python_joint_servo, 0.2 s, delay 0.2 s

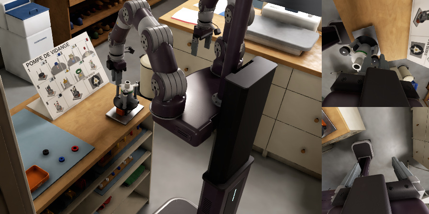R joints 29 -8 29 125 0 33 -29, 279 -306 310, 0 0 -100, 0 -100 0, 94. L joints -18 40 26 78 -1 35 96, 494 47 184, 3 0 -100, 97 -23 2, 24. Torso joints 888. Base. Camera -576 998 1159, 50 -61 -62, -74 -67 6
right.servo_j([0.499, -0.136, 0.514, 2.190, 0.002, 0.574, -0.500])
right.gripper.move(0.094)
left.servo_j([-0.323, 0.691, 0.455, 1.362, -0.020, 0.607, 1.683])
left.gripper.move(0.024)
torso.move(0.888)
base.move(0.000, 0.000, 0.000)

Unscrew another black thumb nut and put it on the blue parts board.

right.servo_j([0.501, -0.136, 0.515, 2.191, 0.003, 0.573, -0.504])
left.servo_j([-0.321, 0.712, 0.444, 1.342, -0.009, 0.641, 1.671])
left.gripper.move(0.000)
